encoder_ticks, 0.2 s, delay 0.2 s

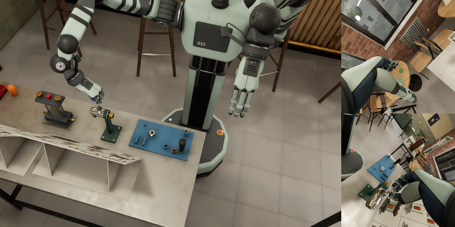R joints 141 52 15 83 32 -63 -134, 463 -378 240, 0 -1 -100, 7 100 -1, 11, tips 13 26 105, 20 51 105, 5 48 105, -8 36 47. L joints 157 5 43 65 62 -44 -31, 551 113 552, 0 0 -100, -100 0 0, 81, tips 13 10 103, 18 -89 104, 3 -89 105, -11 -90 102. Torso joints 833. Base. Camera 1042 43 1126, -56 -12 -82, -27 96 4
3654,2643,2215,2990,2416,1331,523,11,13,26,105,20,51,105,5,48,105,-8,36,47,3830,2106,2542,2786,2752,1542,1692,81,13,10,103,18,-89,104,3,-89,105,-11,-90,102,833,0,0,2048

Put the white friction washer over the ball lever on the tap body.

3644,2644,2219,2990,2411,1337,526,0,14,36,102,19,45,103,5,44,103,-8,36,47,3830,2105,2542,2785,2752,1542,1692,81,13,10,103,18,-89,104,3,-89,105,-11,-90,102,833,0,0,2048
